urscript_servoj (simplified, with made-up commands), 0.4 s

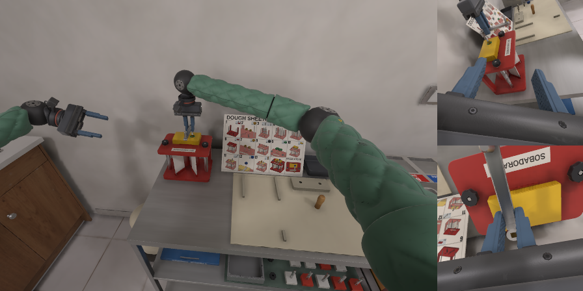R joints 82 24 -77 82 81 -98 -107, 896 -35 1126, 0 0 -100, 29 96 0, 15. L joints 75 56 -75 82 152 -73 62, 853 300 1197, -11 -95 -31, -79 27 -55, 65. Torso joints 788. Base. Camera 154 -13 1562, 79 -16 -59, -20 -98 0
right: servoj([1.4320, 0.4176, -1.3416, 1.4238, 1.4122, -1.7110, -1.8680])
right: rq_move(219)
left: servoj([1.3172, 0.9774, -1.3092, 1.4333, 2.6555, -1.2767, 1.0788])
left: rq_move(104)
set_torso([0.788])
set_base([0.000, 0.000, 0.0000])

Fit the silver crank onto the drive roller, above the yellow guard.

right: servoj([1.4315, 0.4219, -1.3404, 1.4265, 1.4134, -1.7122, -1.8696])
right: rq_move(254)
